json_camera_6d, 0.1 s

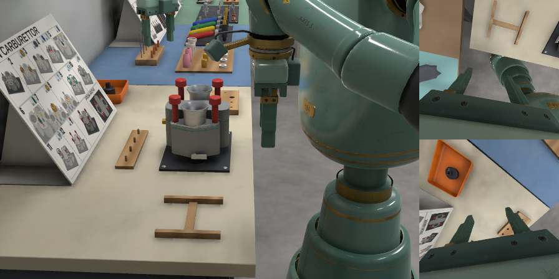R -141 -280 1528, 0 92 40, 72 -28 64, 70. L 91 -16 869, 1 92 40, 6 -40 91, 72. Base. Camera 529, -1 -92 -40
{"right": {"position": [-0.141, -0.280, 1.528], "rotation": [-0.698, -0.284, 0.657, 0.716, -0.282, 0.638], "gripper": 0.070}, "left": {"position": [0.091, -0.016, 0.869], "rotation": [-0.998, -0.017, 0.058, 0.060, -0.401, 0.914], "gripper": 0.072}, "base": [0.000, 0.000, 0.000]}

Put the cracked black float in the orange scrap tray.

{"done": true}
